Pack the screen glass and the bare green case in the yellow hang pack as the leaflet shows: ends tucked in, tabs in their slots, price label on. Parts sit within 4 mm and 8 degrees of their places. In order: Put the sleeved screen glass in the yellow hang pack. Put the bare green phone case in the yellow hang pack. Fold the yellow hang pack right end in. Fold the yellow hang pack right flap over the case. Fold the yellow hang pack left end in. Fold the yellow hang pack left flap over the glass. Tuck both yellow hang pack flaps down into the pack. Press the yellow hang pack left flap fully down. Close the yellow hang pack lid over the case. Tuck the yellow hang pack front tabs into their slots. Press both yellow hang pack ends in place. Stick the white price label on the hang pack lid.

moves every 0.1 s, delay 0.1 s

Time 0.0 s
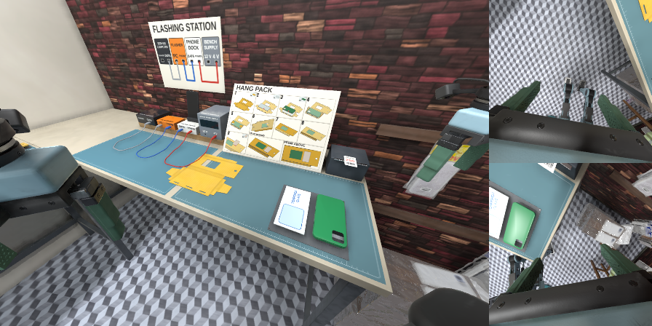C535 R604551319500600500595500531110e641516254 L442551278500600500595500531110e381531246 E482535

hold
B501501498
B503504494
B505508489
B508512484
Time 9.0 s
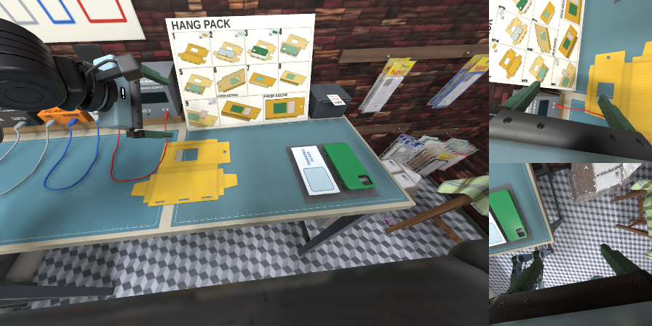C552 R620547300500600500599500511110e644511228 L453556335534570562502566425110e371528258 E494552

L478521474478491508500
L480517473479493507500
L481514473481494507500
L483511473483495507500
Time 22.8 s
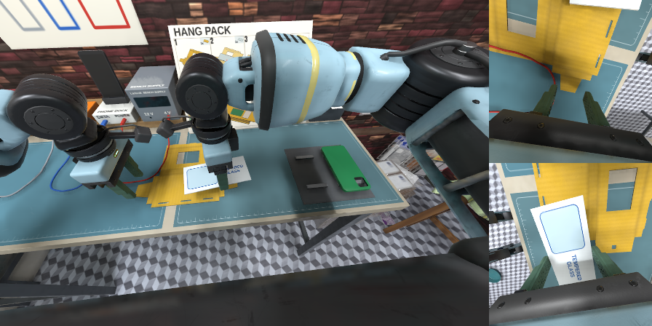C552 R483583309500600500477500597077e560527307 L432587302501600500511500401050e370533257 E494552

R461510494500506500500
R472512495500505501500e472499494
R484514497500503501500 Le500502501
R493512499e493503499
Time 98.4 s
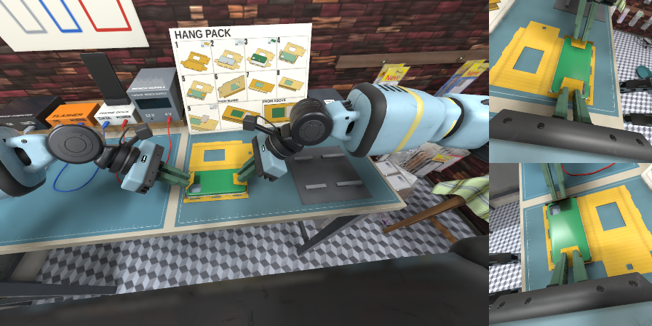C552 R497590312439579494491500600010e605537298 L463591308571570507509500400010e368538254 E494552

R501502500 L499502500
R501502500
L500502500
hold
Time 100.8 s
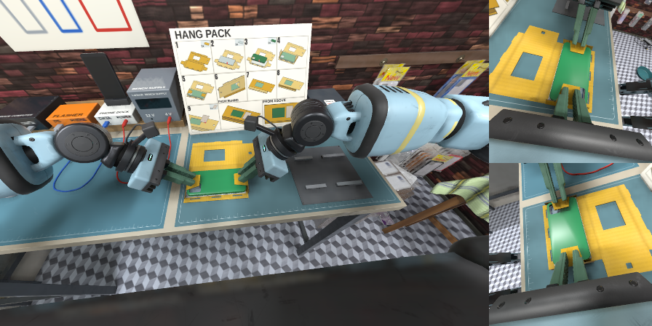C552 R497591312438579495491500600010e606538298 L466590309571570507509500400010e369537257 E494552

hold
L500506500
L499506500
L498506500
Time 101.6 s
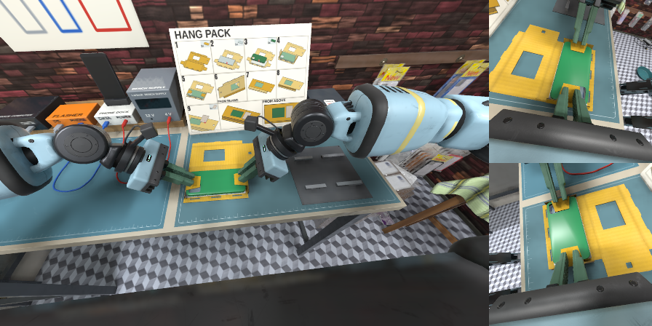C552 R497591312438579495491500600010e606538298 L465591309571570507509501400010e369538256 E494552

hold
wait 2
L499502500
L499500500
L501499500
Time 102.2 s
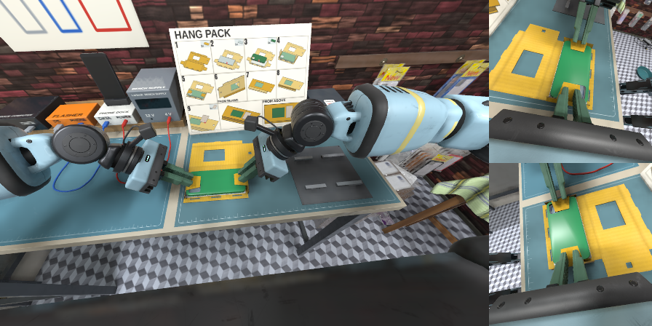C552 R497591312438579495491500600010e606538298 L465591309571570507509500400010e368538255 E494552

L503497500
L505497500
L507498500
L506500500
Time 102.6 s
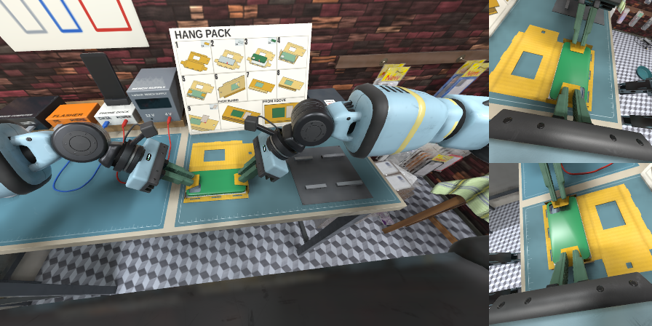C552 R497591312438579494491500600010e606538298 L466590309571570507509500400010e369538256 E494552

L504501501
L501501501
L499502500
L496502500
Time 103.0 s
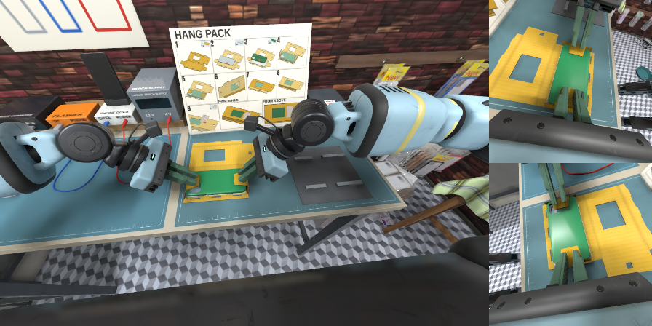C552 R497591312438579494491500600010e606538298 L468590309571570506509500400010e370537257 E494552

L495502500
L495501500
L496501500
L498501500
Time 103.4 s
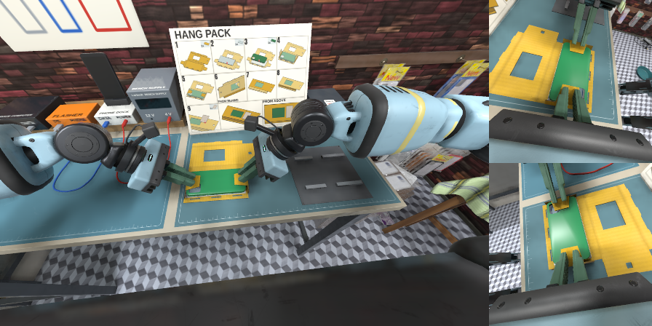C552 R497591312438579494491500600010e606538298 L466590309571570507509500400010e369538256 E494552

hold
hold
R502496501500500499500 Le501495501
R506490501500500497500
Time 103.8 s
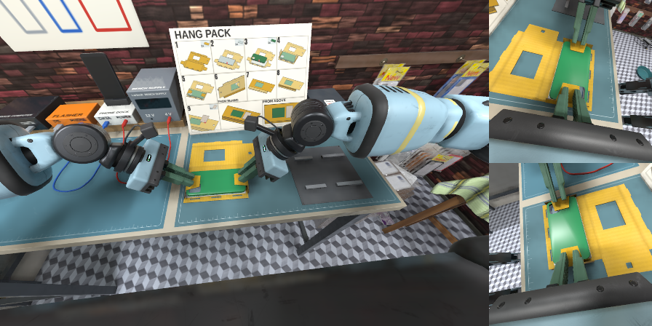C552 R497591312438579494491500600010e606538298 L465590309571570507509500400010e369538256 E494552

R511486503501500493500
R514486505501500489500
R513488508501500488500
R510491508501500488500
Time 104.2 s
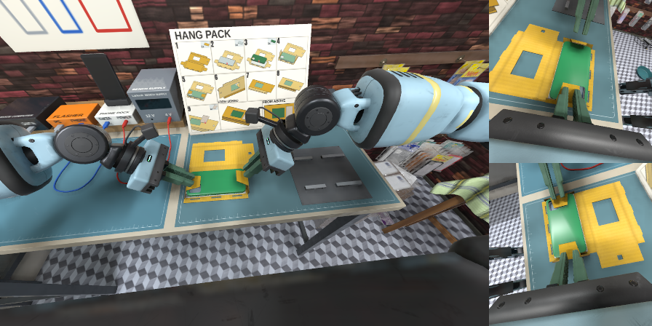C552 R502586313446584495491500600010e606533297 L465591309571570507509500400010e369537256 E494552

R506495506501500492500
hold
hold
hold
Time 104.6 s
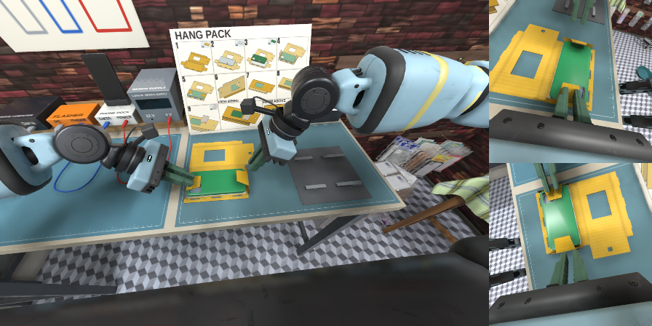C552 R505583315457590496491500600010e603528298 L465591309571570507509500400010e369537256 E494552

hold
hold
R499501500
hold
R500501500
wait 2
R502499505500500495540
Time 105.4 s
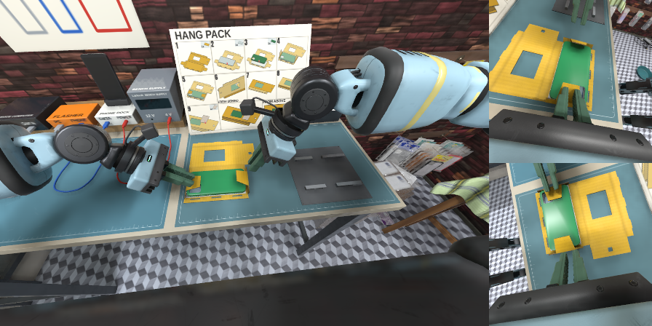C552 R505584315456590496491500600010e603528298 L465591309571570507509500400010e369537256 E494552

R503498512501500489540
R501499517501500487540
R500502521501500487540e473487509
R500505526501500487540
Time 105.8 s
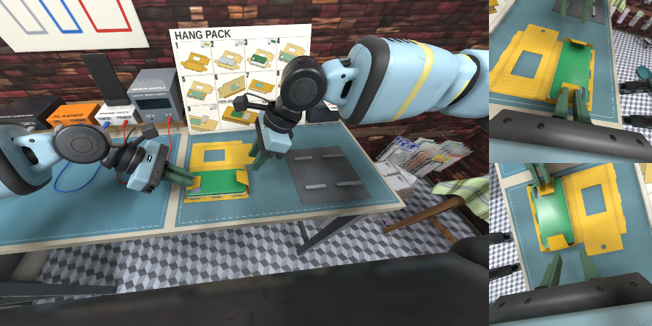C552 R505583320468595497491500600041e597525301 L465591309571570507509500400010e369537256 E494552

R499506528501500487540
R498508526501500487528
R498509523502500488500
R498512518502500491500
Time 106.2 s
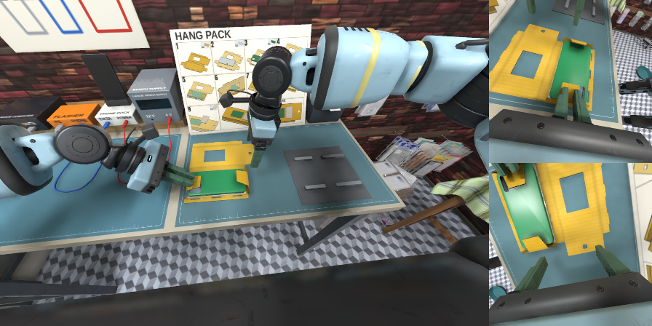C552 R505586331487599498491501600098e583523305 L465591309571570507509500400010e369538256 E494552

R498515513501500493500
R498514509501500495500
R499511505501500497500
R500507503500500498500
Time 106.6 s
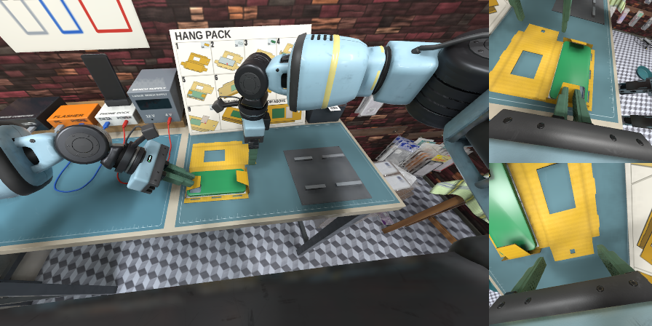C552 R504592337498600500491500600098e574525307 L465591309571570507509500400010e369538256 E494552

hold
hold
hold
hold
L499497500500500501500
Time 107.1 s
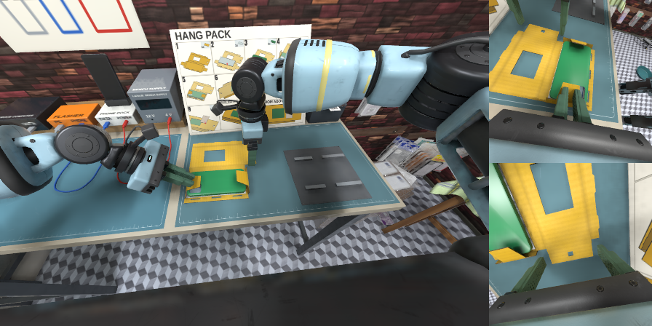C552 R504594338500600500491500600098e573526307 L465591309571570507509500400010e369538256 E494552

L499494500500500502500
L501490500500500503500
L503488500500500505500
L506488500499500506500
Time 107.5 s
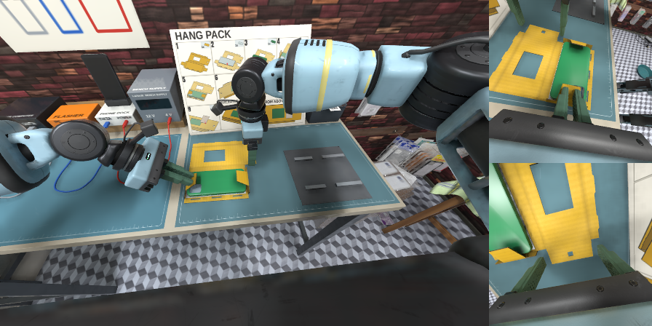C552 R504594338500600500491500600098e573526307 L465589309569572506509500400010e369536256 E494552

L508489501499500506500
L508494501500500505500
L508499501500500503500
L507504501
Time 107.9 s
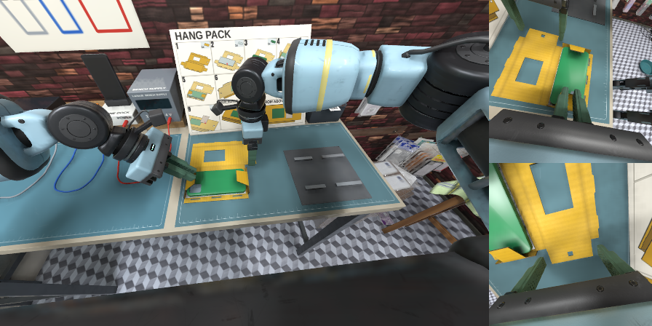C552 R504594338500600500491500600098e573526307 L468584309562578506509501400010e372531260 E494552

L505505501
hold
L501501500
hold
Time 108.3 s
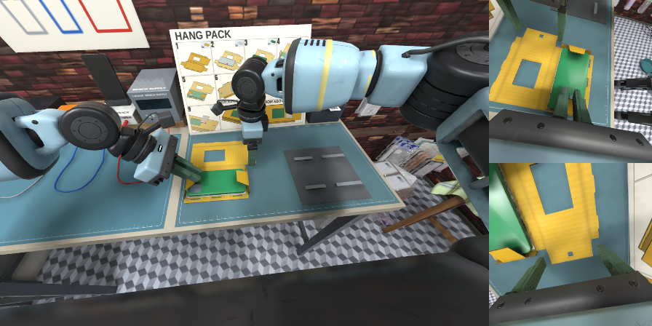C552 R504594338500600500491500600098e573526307 L471586309562579506509500400010e374531263 E494552

hold
R500504500500500500495
R501508500
R501509500
R500506500
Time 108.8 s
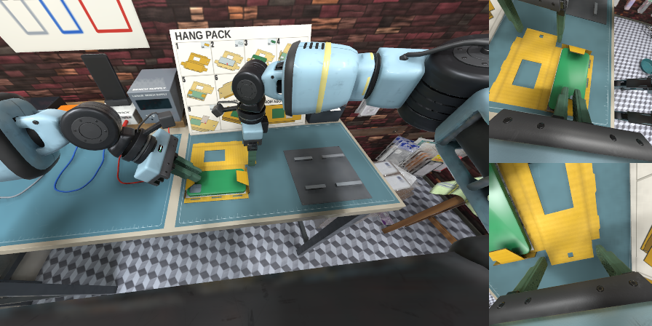C552 R504595338500600500491500600093e573527307 L471586309562579506509500400010e374531263 E494552

R500503500
hold
R500501500
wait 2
R500501500500500500495
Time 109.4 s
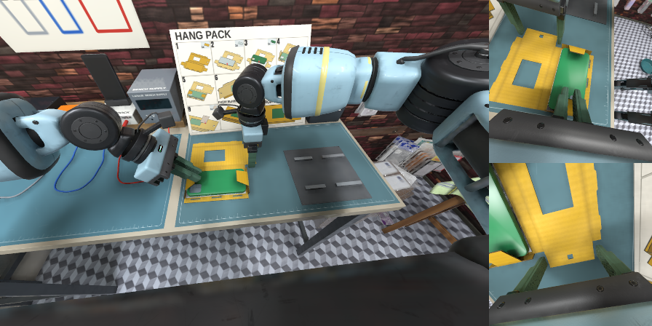C552 R504597338500600500491500600093e573528307 L471586309562579506509500400010e374531263 E494552

hold
R500501500500500500495
hold
R500501500500500500495
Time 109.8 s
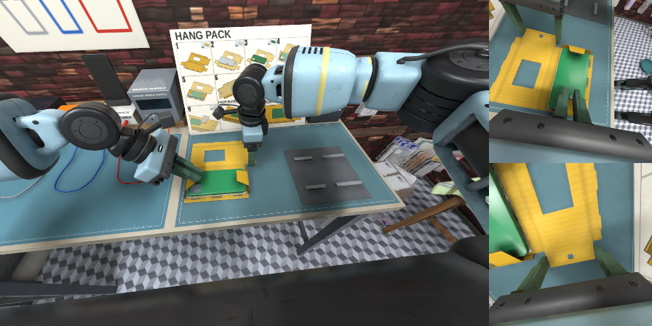C552 R504597338500600500491500600085e573528307 L471586309562579506509500400010e374531263 E494552

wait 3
L502503500
L503505501
L502506501
L500506500
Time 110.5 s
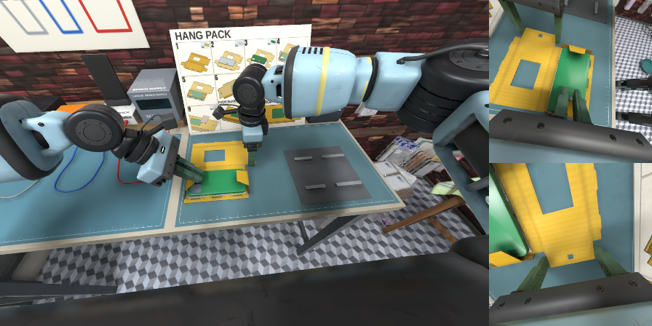C552 R504597338500600500491500600085e573528307 L471587309562579506509500400010e375531263 E494552

L498505500
L497505500
L496505500
L496506500
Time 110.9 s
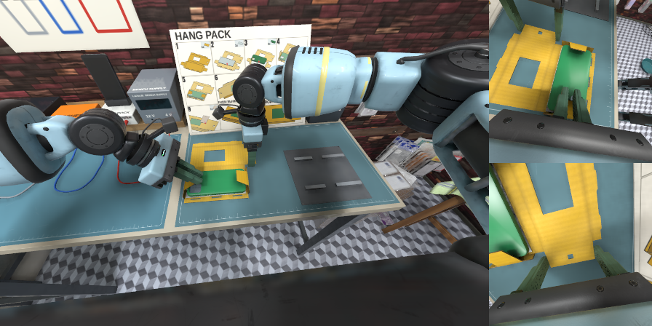C552 R504597338500600500491500600085e573528307 L471589309562578506509500400010e374532263 E494552

L497505500
Re499496499 L497504500e500497499
L498502500
hold
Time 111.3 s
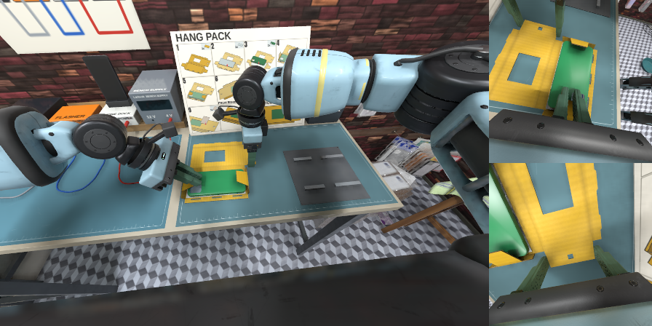C552 R504599339500600500491500600085e573529308 L469593310562578506509500400010e374535263 E494552

hold
hold
R501501500
hold
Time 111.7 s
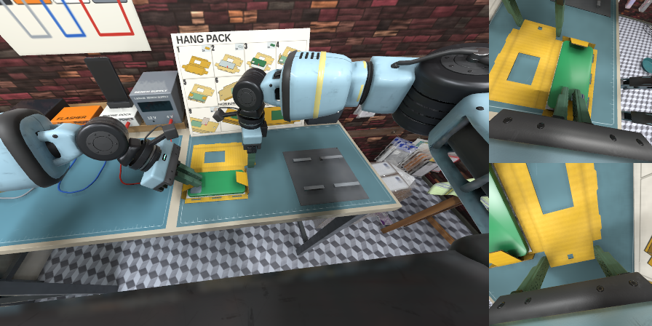C552 R504599339500600500491500600085e573529308 L469594310562578506509500400010e374535263 E494552

hold
L502499500500500501500
L506498500
L508496501502500503500
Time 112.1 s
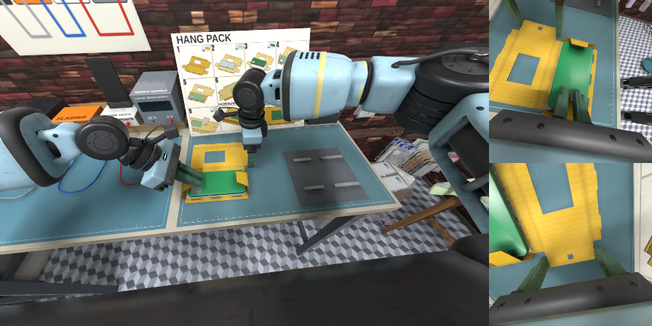C552 R504599339500600500491500600085e573529308 L470593310561579506509500400010e374534264 E494552

L509495501506499505500
L508495500510499506500
L506495499512499507500
L505496498512499508500
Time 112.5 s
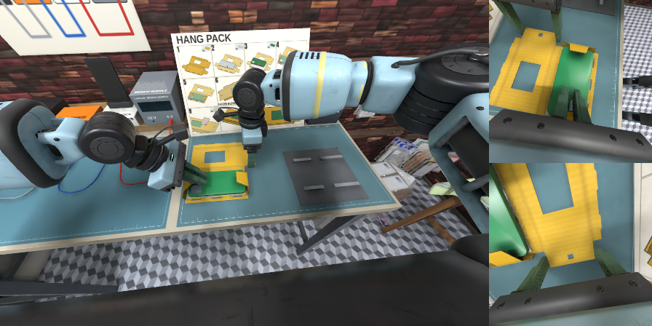C552 R504599339500600500491500600085e573529308 L473591310555582515510512401010e377530266 E494552

L505498497512499508500
L504499496512498508500e509487507
Re501500500 L504501496512498509500
L504502496512498509500e512493510
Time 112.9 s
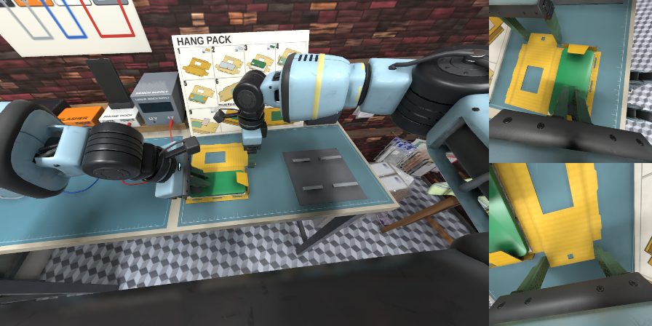C552 R504601340500600500491500600085e573530308 L475592309544584531509531405010e380527269 E494552

R501502499 L502504495511497509500
R500500500 L499505502496501497500
Le489514494
hold
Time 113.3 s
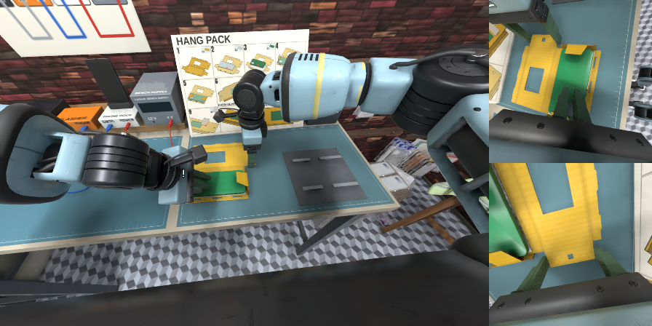C552 R504600339500600500491500600085e572530308 L475592309541584535509535407010e382523271 E494552

hold
hold
hold
R500501500
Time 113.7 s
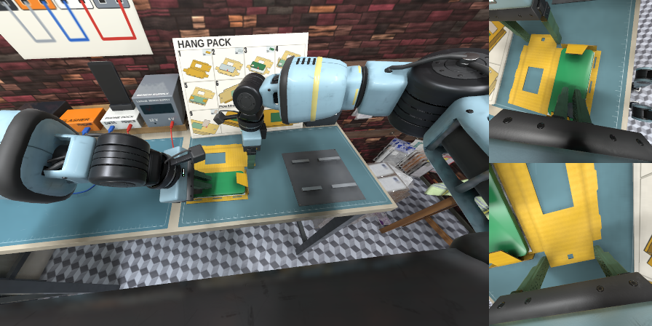C552 R504602340500600500491500600085e572530309 L476594309542584534509534406010e381527271 E494552

Re499500500 L500501500e500498501
Re499497499 Le502496501
Re498494498 L500500501e502494501
R500500500 L500499500
Re499496499 Le501496500
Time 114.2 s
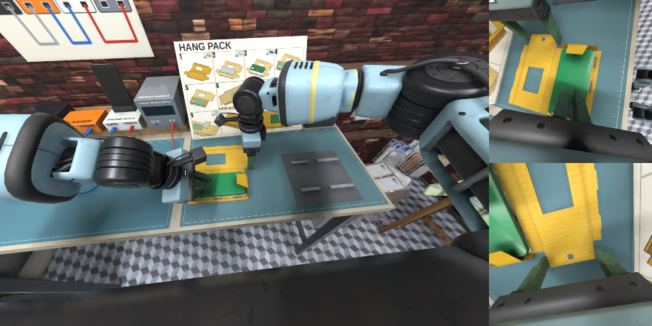C552 R504605341500600500491500600085e572532309 L475597311542584534509534406010e381529272 E494552

hold
hold
hold
hold
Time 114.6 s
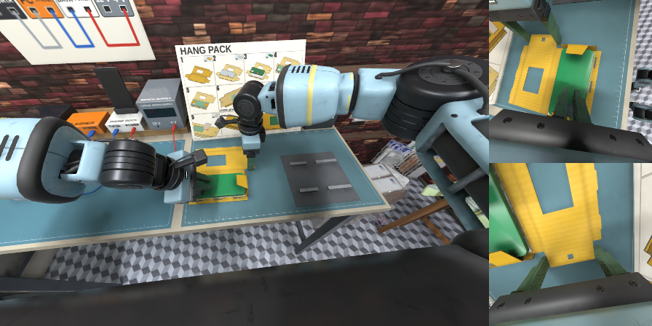C552 R504607342500600500491500600085e571533310 L475599311542584534509534406010e382529272 E494552

L498497500497500498490
L495494500494501495500
L492492500492502492500
L491491500491502490500
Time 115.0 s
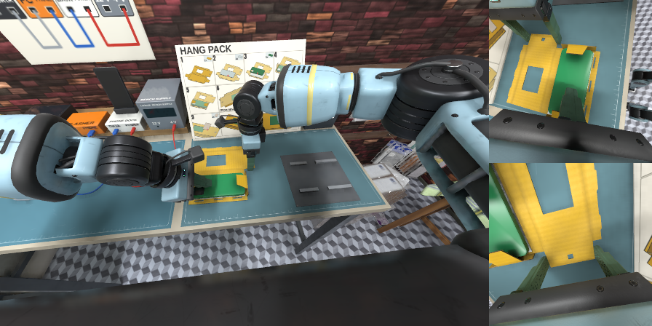C552 R504607342500600500491500600085e571533310 L474597311545584530509529405000e380529270 E494552

L490492499490502489500
L489495499490502489500
L487497499491502489500
L487499499491501489500
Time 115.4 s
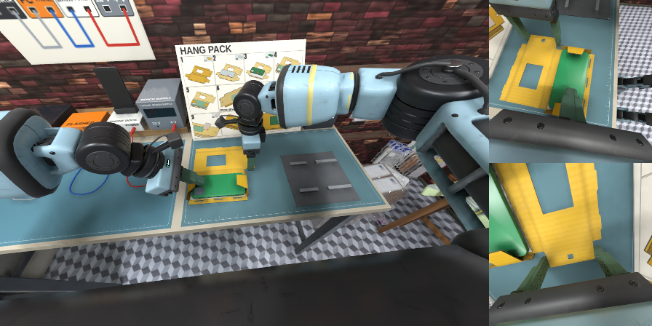C552 R504607342500600500491500600085e571533310 L470594310559579517510514401000e373531264 E494552

L487504499492501490500
L488508500494501492500
L492508500496500495500
L495507499
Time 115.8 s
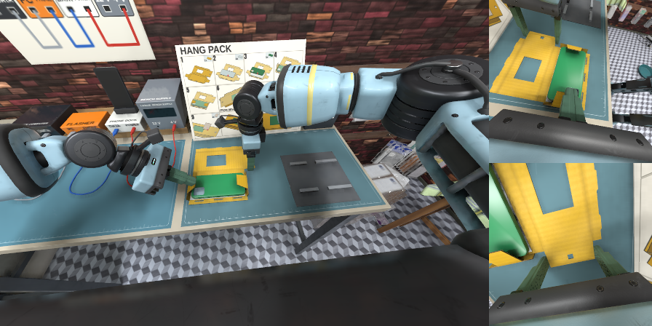C552 R504607342500600500491500600085e571533310 L465595310570571508509501400000e369539258 E494552

hold
hold
hold
hold
hold
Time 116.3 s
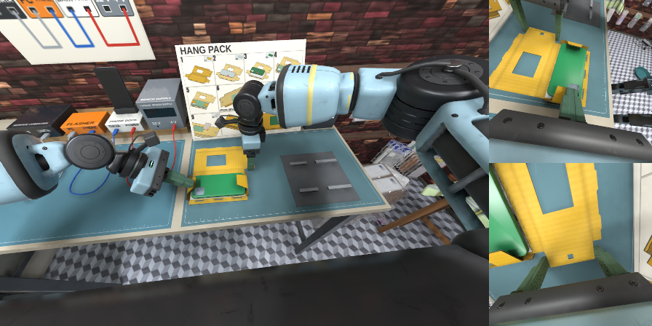C552 R504607342500600500491500600085e571533310 L463597310571570507510500400000e368541256 E494552

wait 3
L501503500
L501506500e502499503
L502507500
L502506501
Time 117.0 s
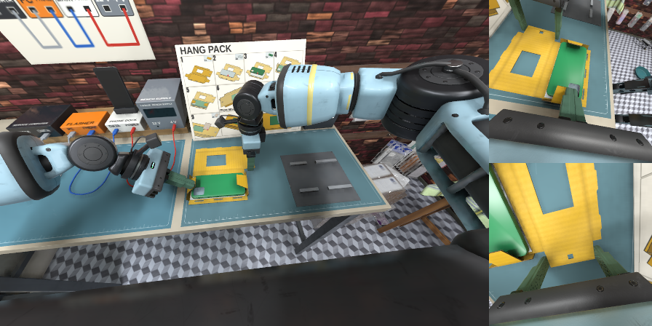C552 R504607341500600500491500600085e571533309 L464599310571570507510500400000e368540257 E494552

L502507501
L502506500
L501505500
L501504500
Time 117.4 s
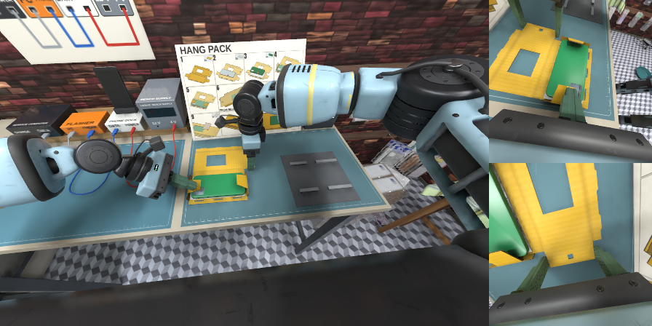C552 R504607341500600500491500600085e571533309 L465601310571570507510500400000e369541258 E494552

L500504500
hold
hold
R499499500503500500500
R499497500507500501500
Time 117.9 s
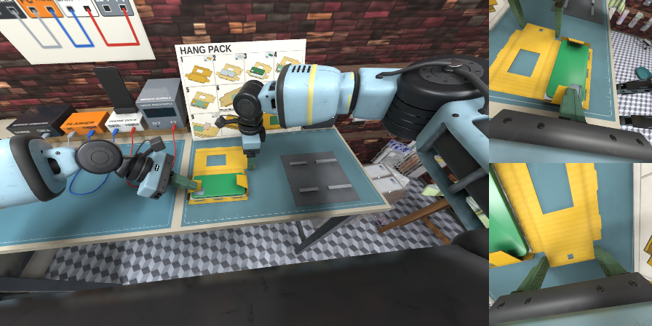C552 R504607342500600501491499600085e571533310 L465601310571570507510500400000e369542258 E494552

R500495500511500501500
R500493500514500501500
R500493500516500502500
R500492499517500502500e508484496
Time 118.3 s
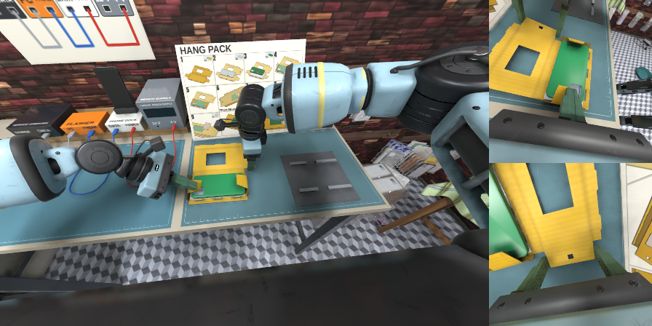C552 R504604341498598519491481598085e574529309 L465601310571570507510500400000e369542258 E494552

R501492498517500501500 Le501499501
R500492498517499501500e504488497
R501494496517499501500 Le500503501
R500492496518499501500e499492499
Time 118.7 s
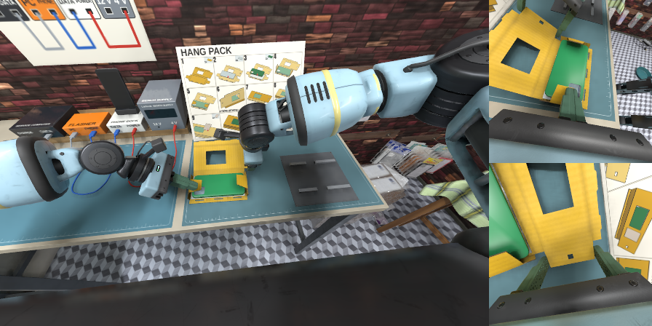C552 R504602341496589545492455589085e577526308 L464603311571570507510500400000e369543259 E494552

R501495495518500502500
R500491496519499502500
R500495495518500501500
R500494495518500501500e488502502
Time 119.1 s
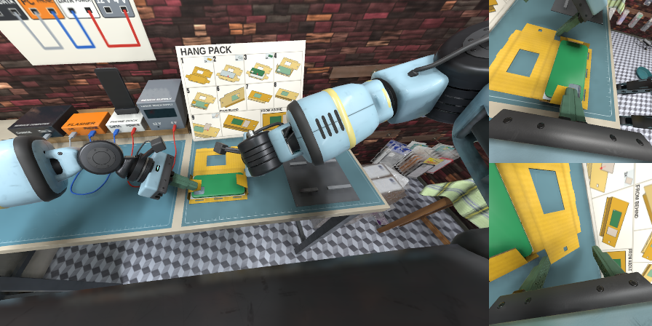C552 R504598339493573567493432573080e576523308 L465602311571570507510500400000e369542259 E494552

R500494494518500501500
R500493493518500501500
R501494494517500502500
R501496494516500501500
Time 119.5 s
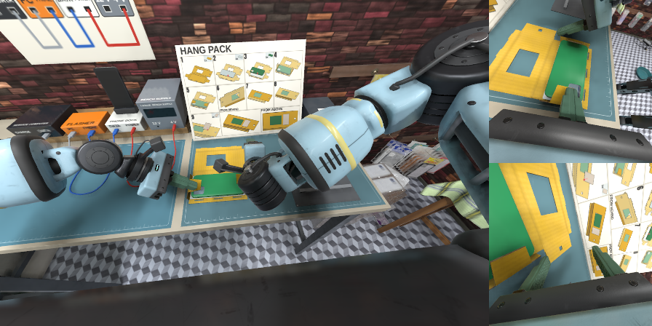C552 R504595335492553585495415552080e571524308 L465602310571570507510500400000e369542258 E494552

R500497495514500501500
R499498496510500501500e486505501
hold
R500500500502500500500
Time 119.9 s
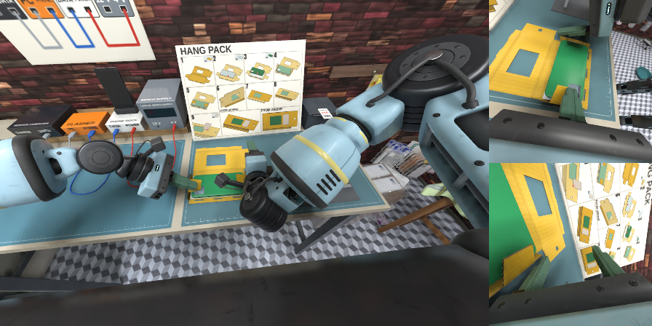C552 R504594333491536593497407536080e565528310 L465602311571570507510500400000e369542259 E494552

hold
hold
hold
hold
R500500502495500500516
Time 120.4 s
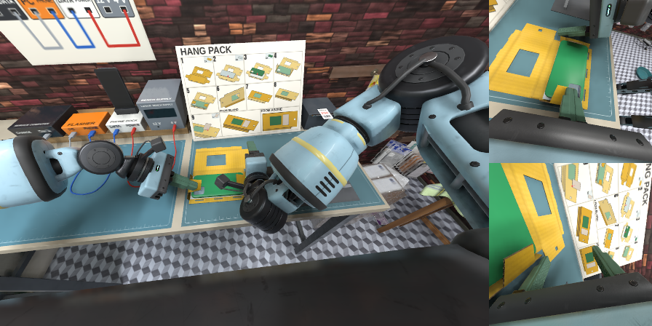C552 R504594333491535593497406535080e565528310 L465602311571570507510500400000e369542259 E494552

R500499504491500499500
R499500507486500498500
R499501508483500498500
R499502508482500499500
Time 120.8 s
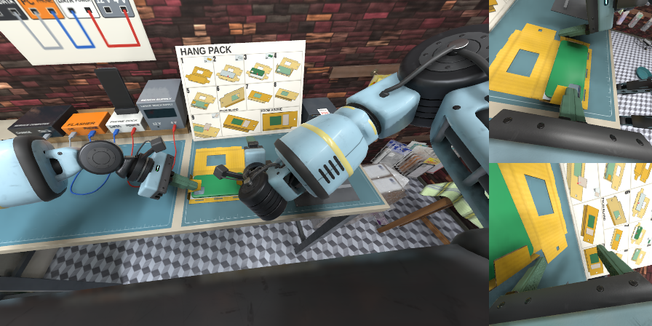C552 R504594335492550586495413550096e569525309 L465602311571570507510500400000e369542259 E494552

R499503507482500499500
R499505507482500498500e510490497
R500505506481500498500 Le500502501
R499505506481500499500e507495498
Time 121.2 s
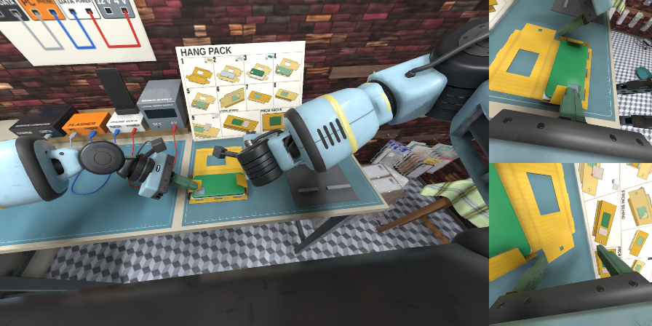C552 R504596339494571570493430571096e575522308 L465603311571570507510500400000e369542259 E494552

R500507505481500499500 Le500503500
R499504506483500499500 L500504500
R500510503481500498500
R499505504482500498500e497502501
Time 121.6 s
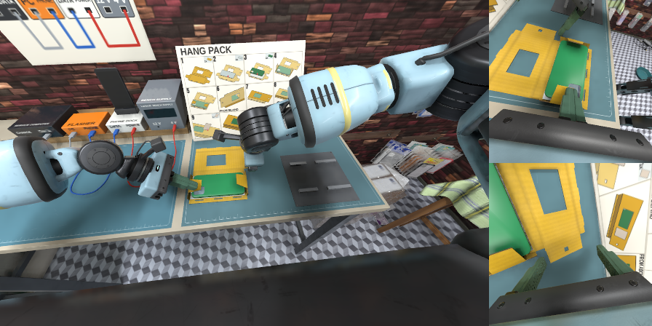C552 R504598340495588547492453588096e577521307 L465602311571570507510500400000e369542259 E494552

R500508503482500498500
R500509503482500499500
R500510502482500499500
R499509501483500499500
